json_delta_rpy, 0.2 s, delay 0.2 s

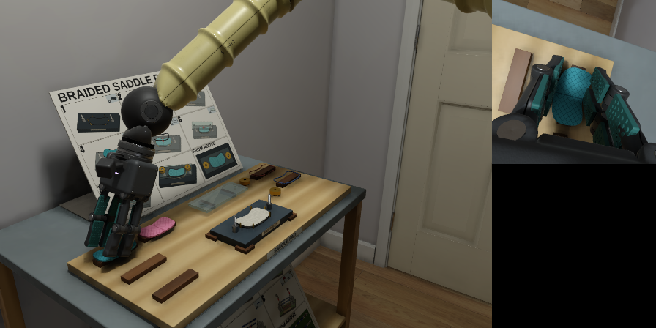R 748 -101 54, 10 45 -89, 98 -22 0, 37. Camera 262 397 460, 39 -84 -37, -91 -41 0

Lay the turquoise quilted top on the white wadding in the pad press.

{"arm": {"position": {"x": -17.1, "y": -17.8, "z": 24.1}, "grip": 0.30}}
